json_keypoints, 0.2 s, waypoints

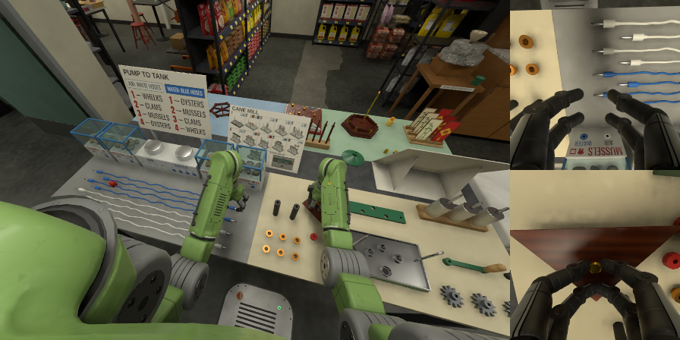R 544 -153 907, 0 0 -100, -100 -9 0, 9, tips 18 -12 145, 18 13 146, -18 6 145, -18 -3 146. L 410 181 1000, 0 0 -100, 5 100 0, 30, tips 19 23 147, 18 -23 147, -18 -23 146, -18 23 146. Base. Camera 106 18 1660, 59 15 -79, 24 -97 0
{"right": {"points": [543.2, -153.3, 1027.3, 558.0, -151.7, 907.4, 529.3, -154.3, 907.3], "thumb": [18.4, -11.7, 145.4], "index": [18.4, 13.2, 145.5], "middle": [-18.4, 6.2, 145.3], "ring": [-18.4, -2.9, 145.5]}, "left": {"points": [410.0, 180.2, 1120.2, 411.1, 205.5, 1000.2, 408.5, 155.5, 1000.1], "thumb": [18.5, 23.0, 146.6], "index": [18.4, -23.1, 146.7], "middle": [-18.4, -22.6, 146.2], "ring": [-18.4, 22.8, 146.3]}, "base": [0.0, 0.0, 0.000]}

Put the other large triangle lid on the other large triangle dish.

{"right": {"points": [543.1, -152.4, 1039.5, 553.5, -151.3, 919.5, 533.6, -153.1, 919.4], "thumb": [18.4, 17.8, 126.8], "index": [18.4, -28.8, 116.6], "middle": [-18.4, -34.6, 113.6], "ring": [-18.4, 37.1, 112.6]}, "left": {"points": [410.0, 180.3, 1120.1, 411.1, 205.6, 1000.2, 408.5, 155.6, 1000.0], "index": [18.4, -23.6, 146.8], "middle": [-18.4, -22.7, 146.1], "ring": [-18.4, 22.6, 146.3]}}
